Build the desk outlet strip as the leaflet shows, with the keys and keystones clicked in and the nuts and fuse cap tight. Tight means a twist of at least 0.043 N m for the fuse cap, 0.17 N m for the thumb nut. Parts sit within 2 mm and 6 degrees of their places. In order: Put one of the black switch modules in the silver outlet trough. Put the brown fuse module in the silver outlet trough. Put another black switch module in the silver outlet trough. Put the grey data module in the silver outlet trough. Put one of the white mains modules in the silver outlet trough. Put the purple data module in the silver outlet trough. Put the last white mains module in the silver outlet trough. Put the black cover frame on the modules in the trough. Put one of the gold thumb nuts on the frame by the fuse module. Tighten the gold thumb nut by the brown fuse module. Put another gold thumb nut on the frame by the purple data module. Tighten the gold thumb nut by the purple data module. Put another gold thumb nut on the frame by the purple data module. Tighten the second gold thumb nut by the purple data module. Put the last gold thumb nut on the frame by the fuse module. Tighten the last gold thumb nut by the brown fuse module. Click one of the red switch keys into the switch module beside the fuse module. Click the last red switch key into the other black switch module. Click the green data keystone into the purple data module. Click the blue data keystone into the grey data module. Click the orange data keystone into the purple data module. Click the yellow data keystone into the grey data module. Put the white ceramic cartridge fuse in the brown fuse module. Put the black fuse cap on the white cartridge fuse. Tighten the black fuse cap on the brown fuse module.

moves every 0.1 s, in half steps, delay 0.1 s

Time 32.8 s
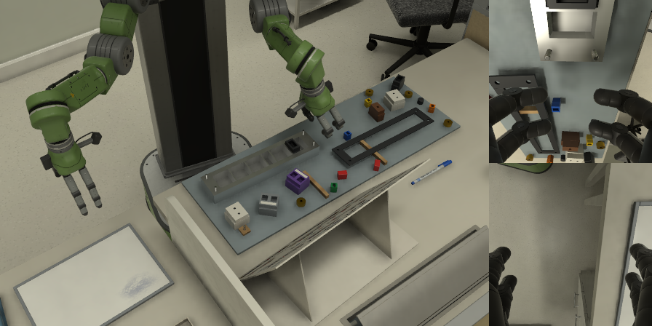C548 R394757468500600500560500420126t518426647i518574647m482574647r482426647e412713541 L555761527529594516451500587043t518530631i518470631m482472630r482528630e513717590

L616504569510504482500
L616504569508504483500
L616504569507504485500
L608506567507504487500
L585510552505502489500
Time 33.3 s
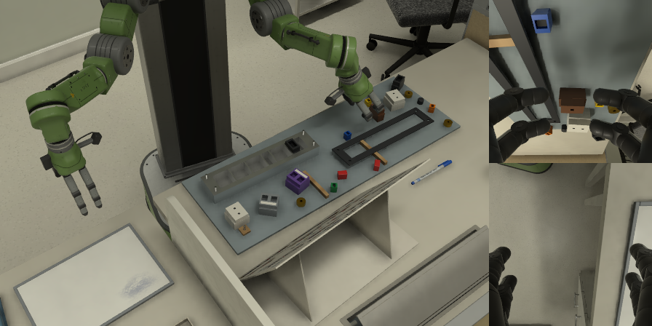C548 R394757468500600500560500420126t518426647i518574647m482574647r482426647e412713541 L584762545540589522454499589042t518529631i518471631m482471631r482529630e516722593

L556514535502502492500
L529510517501502494500
L511504507
hold
L498500502
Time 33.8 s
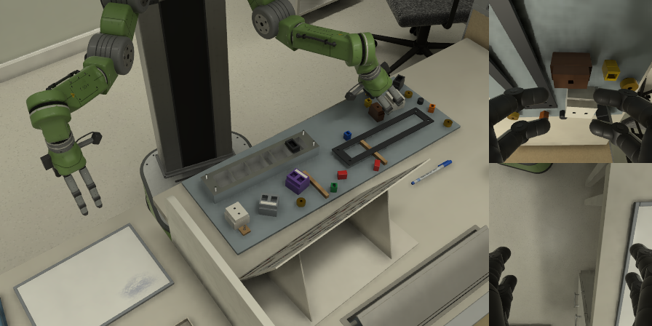C548 R394757468500600500559500420126t518426647i518574647m482574647r482426647e412713541 L595764551544587523455500589042t518529631i518471631m482471631r482529630e517723594

hold
L498506500
L497512497500498498500
L497518497
L498520500
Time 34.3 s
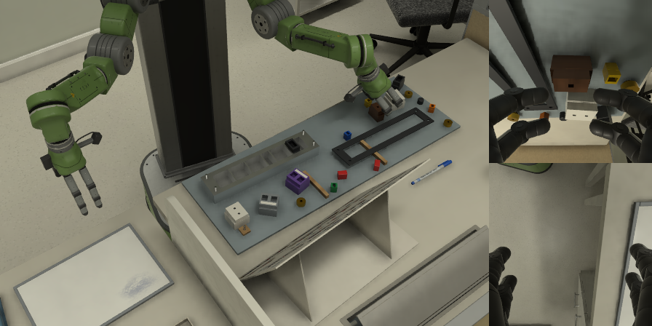C548 R394757468500600500560500420126t518426647i518574647m482574647r482426647e412713541 L594766551545586523454500589042t518529631i518471631m482471631r482529630e516724594

L500518502
L500512502
L500506502
hold
hold
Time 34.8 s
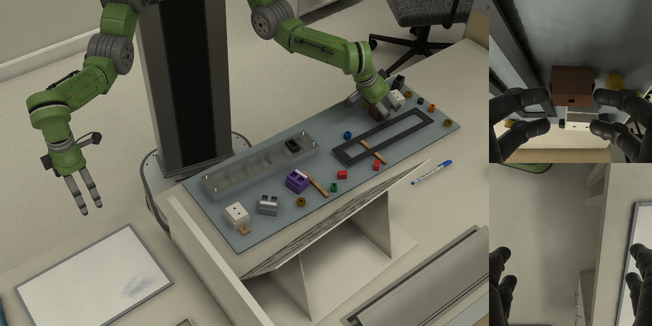C548 R394757468500600500559500420126t518426647i518574647m482574647r482426647e412713541 L594770551545586523454500589042t518529631i518471631m482471631r482529630e516724594

Lt500496500i500503500m500503500r500497500
Lt500494500i500508500m500505500r500495500
Li500505500
Lt500501499i500501500m500505500r500495500
Lt500501499i500500499m500505500r500495500
Lm500505500r500495500
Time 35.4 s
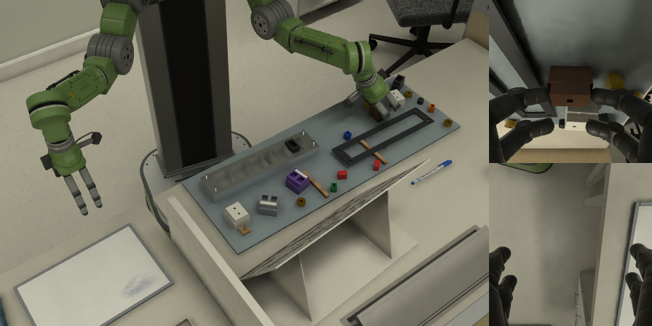C548 R394757468500600500559500420126t518426647i518574647m482574647r482426647e412713541 L594770551545586523454500589038t518527632i518473632m482476630r482524630e516724594

Lt500497499i500505498m500503499r500498499
L500500502t500493498i500511497m500507497r500494497
Lt500490497i500516494m500511495r500490495
Lt500490496m500510495r500490495
Lt500488496i500517493m500507497r500492497
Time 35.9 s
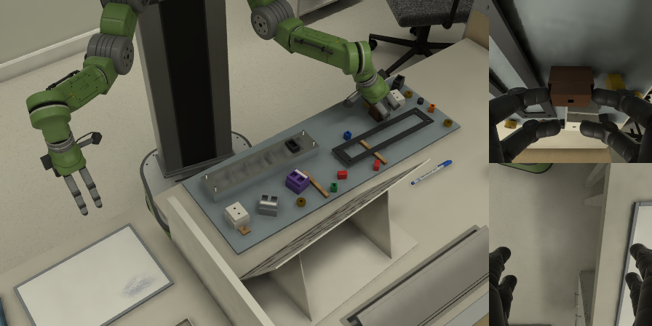C548 R394757468500600500559500420126t518426647i518574647m482574647r482426647e412713541 L594770550545586523454500589038t518527631i518473631m482487627r482514627e516724594

L500498502r500496499
L500484500
L495466497t500489495m500500501r500500501
Re500498500 L478442487e502496492
L456430478500498500500t500490495i500515495m500498502r500503502
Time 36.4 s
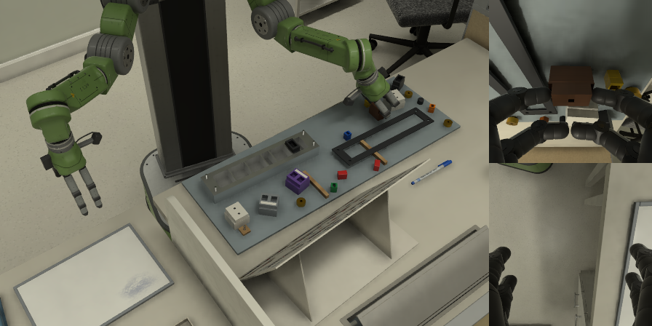C548 R394757468500600500560500420126t518426647i518574647m482574647r482426647e412713541 L593765550545586523454500589037t518527632i518474631m482491625r482509625e516723594

L433438462i500515494m500498501r500502501
L414458452500496502500t500489494i500517493m500500499r500500499
L406480446500496502500t500490495i500515494m500499500r500501500
L404490446t500492495i500513495m500497501r500503501
L404498446502496502500t500493496i500511496m500495502r500505502
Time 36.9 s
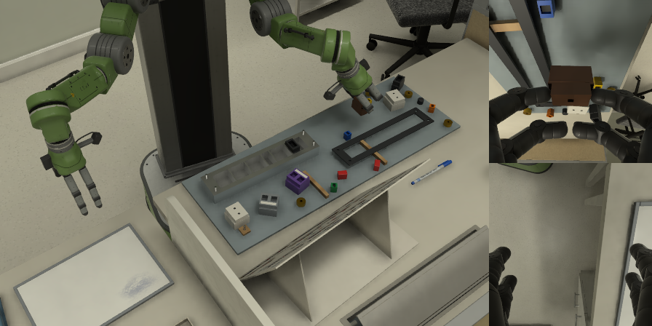C548 R394757468500600500559500420126t518426647i518574647m482574647r482426647e412713541 L574754538545586524452501588037t518526632i518473632m482490626r482510626e514719591

L404500444500496502500t500494496i500510496m500495502r500505502
Re500502500 L402500443500496502500t500493497i500511496m500498501r500502501e491460467
L402500443500496502500t500491496i500514494m500502499r500498499
L402502445500496502500t500489495i500517492m500506497r500494497
L407508448
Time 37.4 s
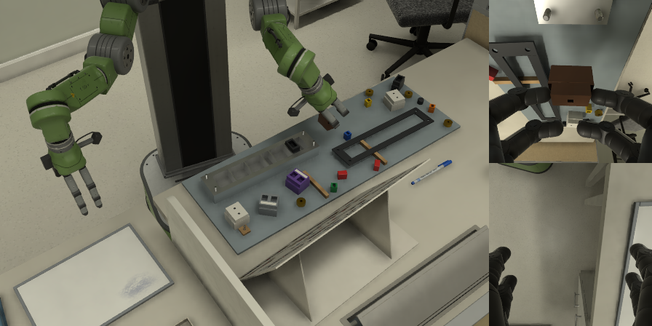C548 R394757468500600500560500420126t518426647i518574647m482574647r482426647e412713541 L549754524544586526449500586037t518526631i518473632m482486627r482514627e511710582

L433518462
L462530479500498502500m500501500r500498500
L483526494i500517493r500500501
hold
L500500502498500502500t501490496i500515494m500498501r500502501
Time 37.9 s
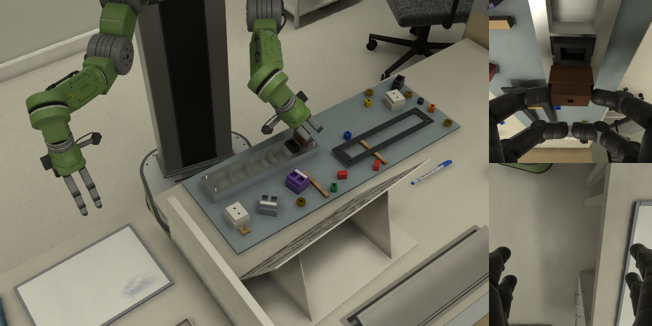C548 R394758468500600500560500420126t518426647i518574647m482574647r482426647e412713541 L537759517544586527448500586037t518526632i518473632m482491626r482509626e509709577

Lt501492496i499513495m500497502r500503502
Lt501493497i499511496m500495503r500505502
L500498500502498498500t500492496i499512495m500497501r500503501
L500500502503496495500t500490495i499516493m500502499r500498499
L500504502t500489494i499517492m500505497r500495497e498492491
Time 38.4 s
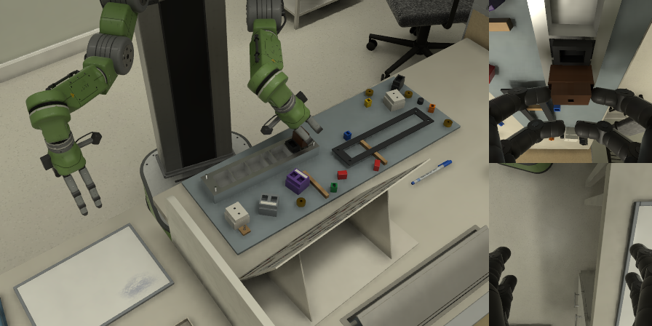C548 R394757468500600500559500420126t518426647i518574647m482574647r482426647e412713541 L536759517544586527447500585037t519527632i518473632m482487628r482513628e509708576

L501508504t500489495i499517493m500504498r500496498e499494496
L502508502500500500500t500490496i500515494m500501500r500499500e501498496
L502510502t499491495i500514494m500498501r500502501e501504496
L500510502t500492496i500513495m500496502r500504502e500504498
L500508502i500512496m500496502r500504502
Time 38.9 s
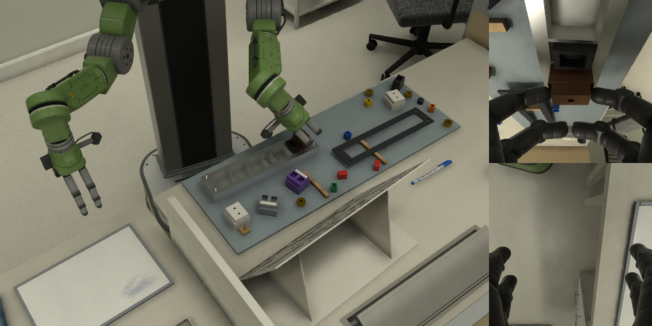C548 R394757468500600500559500420126t518426647i518574647m482574647r482426647e412713541 L537761517545585529447500585037t518527631i518473632m482490626r482510626e509708576

L500512502t500493497
L500514502t500491497i500513495m500500499r500500499
L500498500t500490496i500515494m500502499r500498499
L500494502t500489496i500516493m500504498r500496498
Lm500503499r500497499
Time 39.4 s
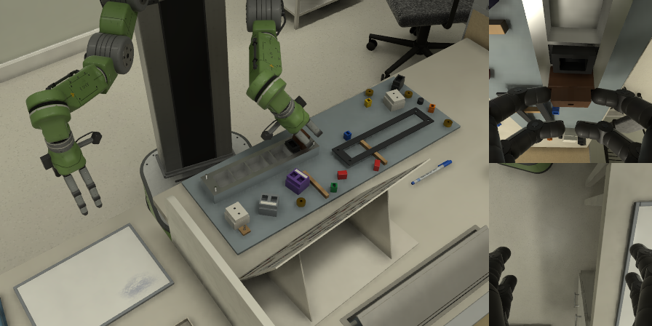C548 R394758468500600500559500420126t518426647i518574647m482574647r482426647e412713541 L537761517545585528447500585037t519527631i518474632m482488627r482512627e509708576

hold
hold
L502498502
Lt500491496i500513495m500497501r500503501
L502496502m500498501r500502501
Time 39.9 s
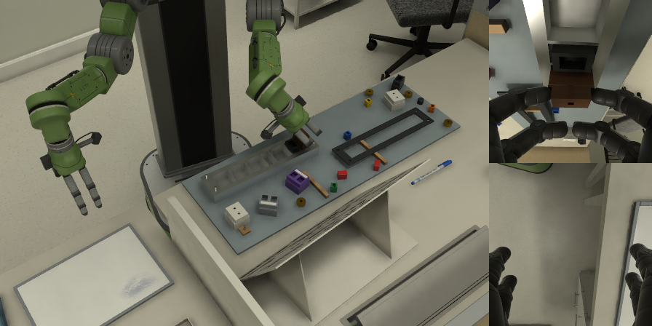C548 R394757468500600500559500420126t518426647i518574647m482574647r482426647e412713541 L537761517545585528447500585037t518527632i518474632m482490626r482510626e509708576

L500494502t500490495i500515494m500499500r500501500
L500490502m500501500r500499500
L502490502
L502490502
hold
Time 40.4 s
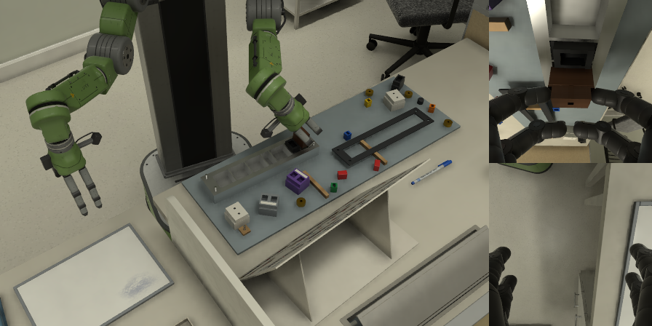C548 R394757468500600500560500420126t518426647i518574647m482574647r482426647e412713541 L537760517545585528447500585037t518527632i518473632m482489627r482511627e509707576

L500496502t500491496i500514495m500499501r500501501
Lt500492496i500512495m500497501r500503501
Lt500493496i499511495m500496501r500504501
Lt500493497i499510496m500496501r500504501
L500500502500500498500i499511496m500498501r500502501
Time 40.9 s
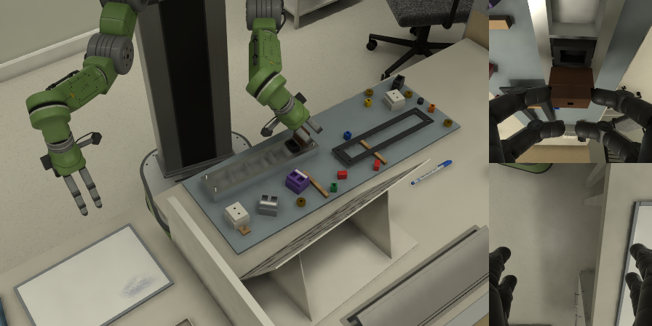C548 R394757468500600500560500420126t518426647i518574647m482574647r482426647e412713541 L537759517545585528447500585037t518527632i518473632m482486628r482514628e509707576

L498502502504502493500t500492496i499513494m500502499r500498499
L496504501505506487500t500490495i499515493m500504498r500496498
L496506499i499516493m500505498
L498508500501502496500i499516493r500497499
L500510502t501489495
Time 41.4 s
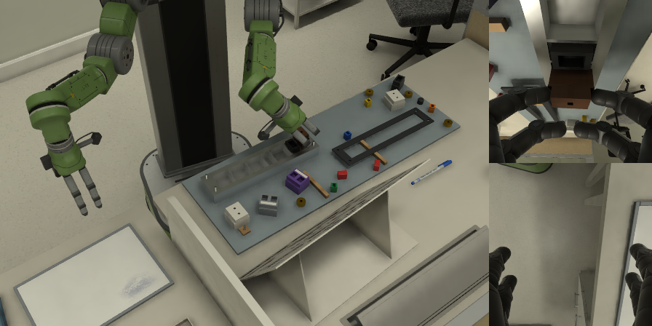C548 R394757468500600500560500420126t518426647i518574647m482574647r482426647e412713541 L536760516551581530449501586037t518527631i518473632m482490626r482511626e508708575

L501512504i499517493
L502510502i499516493
L502510502t500490495i499516493m500499500
L500510502t500491496i499514494m500498501r500502501
L500510502i499513494m500497501r500503501
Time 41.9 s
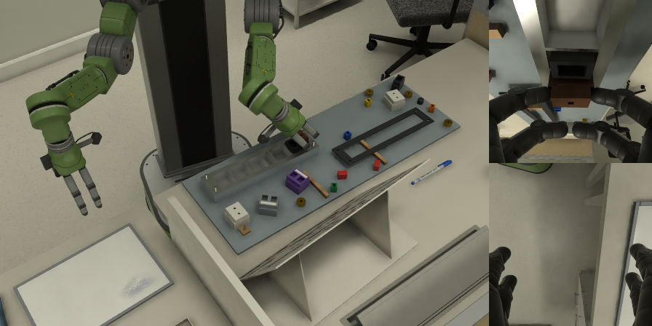C548 R394757468500600500559500420126t518426647i518574647m482574647r482426647e412713541 L536763517551581530449501586037t519527632i518473632m482490626r482510626e508709575

L502510502t500492497i499512495m500497502
L502510502i499512495m500497501r500503501
L500510502i499512495r500501501
L500510502t499490495i499516493m500503498r500497499
L502510502t499489495i499517492m500505498r500495498
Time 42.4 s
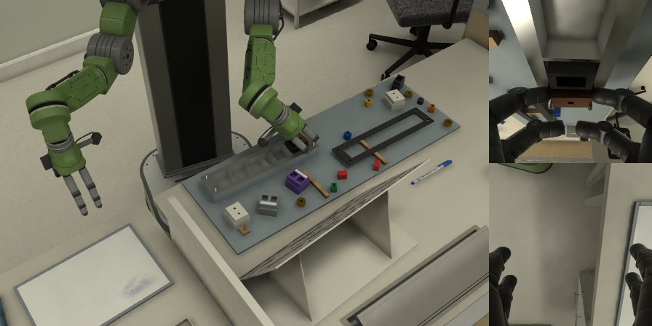C548 R394757468500600500559500420126t518426647i518574647m482574647r482426647e412713541 L536766517551581530449501586037t519527632i518473632m482486628r482513628e508710575

L502510502t500489495m500504498r500496498
Li499516493r500499499
Lt501490496i499515494m500499501r500501501
L502500502t500491496i499514494m500498501r500502501
Li499514494
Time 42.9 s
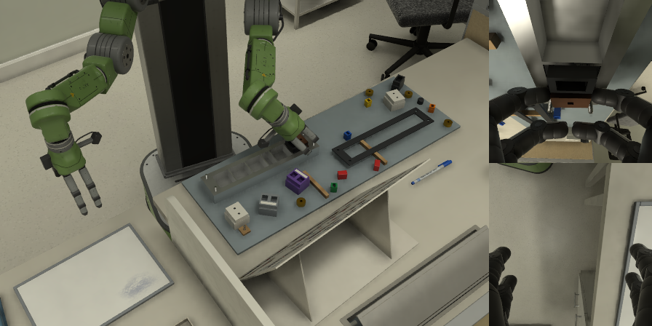C548 R394757468500600500559500420126t518426647i518574647m482574647r482426647e412713541 L536767516551581529449501586037t519527631i518473632m482490626r482510626e508710575

Li499514494
Li499514494
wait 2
Lt500494498i500509497
L499498504t500499500i500502500
L499496504t500501500i500499500m500499500r500501500
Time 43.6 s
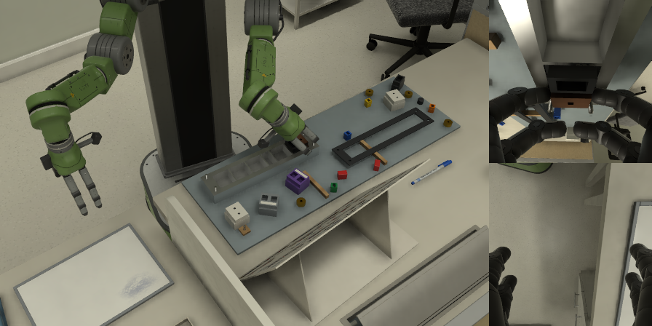C548 R394757468500600500559500420126t518426647i518574647m482574647r482426647e412713541 L536767516551581529449501586037t518527632i518473632m482489627r482511627e508710575

L503492503t500502500i500498500m500498500r500502500
L511476507500502500500t500503499i500497499m500497500r500503500
L526462512500506502500t500504499i500495499m500492501r500508501
L563470529497516505500t500504499i500494501m500486502r500514502
L602488546496526507500t500501500i500497500m500487503r500514503
